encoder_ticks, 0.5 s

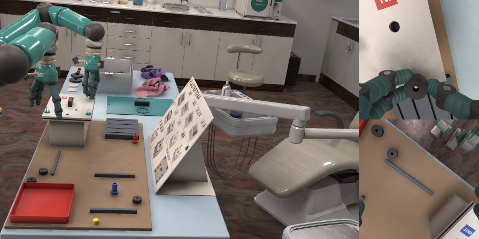R joints 140 64 -79 121 -57 90 138, 353 -90 200, 1 -1 -100, -64 77 -1, 126, tips 0 -73 146, 12 72 147, -12 72 147. L joints 142 79 -104 106 -61 83 121, 473 224 155, -2 -6 -100, 33 94 -6, 16, tips 0 16 145, 12 -15 146, -12 -19 146. Torso joints 405. Base. Camera 571 -1431 720, 14 92 -37, 99 -11 10
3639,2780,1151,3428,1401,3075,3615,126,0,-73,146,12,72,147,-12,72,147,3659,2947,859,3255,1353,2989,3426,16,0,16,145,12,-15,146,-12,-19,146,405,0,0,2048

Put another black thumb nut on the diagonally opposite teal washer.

3611,2809,1138,3468,1371,3053,3631,102,0,-60,145,12,57,146,-12,57,146,3658,2946,859,3254,1353,2988,3426,1,0,-3,136,12,-2,141,-12,0,139,405,0,0,2048
